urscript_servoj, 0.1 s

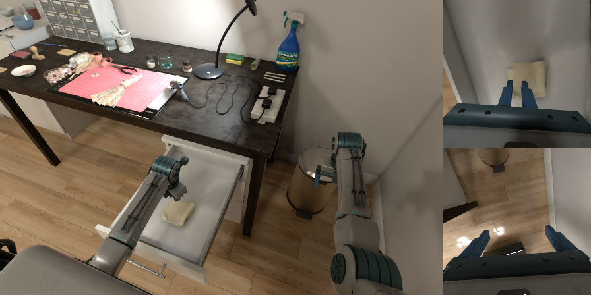R joints 42 -9 52 -16 -95 13, 713 -168 670, -1 -16 -99, -14 -98 16, 110. L joints 8 16 87 10 -88 -17, 532 381 576, 11 9 -99, -27 -96 -12, 16. Torso joints 660. Head 21 46. Camera 129 30 1371, 65 25 -72, 36 -93 0
servoj([0.7274, -0.1615, 0.9111, -0.2787, -1.6664, 0.2260]) # right
rq_move(0) # right
servoj([0.1421, 0.2725, 1.5151, 0.1811, -1.5399, -0.2928]) # left
rq_move(217) # left
set_torso([0.660])
set_head([0.3667, 0.8039])

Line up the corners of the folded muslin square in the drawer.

servoj([0.2216, 0.2826, 1.4067, 0.2350, -1.5881, -0.1566]) # left
